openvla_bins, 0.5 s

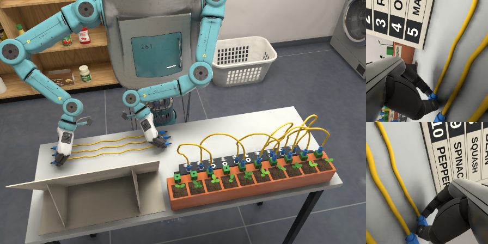R -486 152 1209, -54 67 50, 22 69 -69, 5, tips 12 32 123, 16 60 124, 7 45 63. L -78 86 1262, 58 50 64, -18 -69 70, 1, tips 14 -36 124, 16 -58 126, 6 -44 63. Base. Camera 987, -1 -69 -72

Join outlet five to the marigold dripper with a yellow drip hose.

127 127 125 128 128 128 30 129 123 128 128 132 129 128 128 131 128 128 128 128 128 128 0 128 128 128 128 128 128 128 128 128 128 128 128
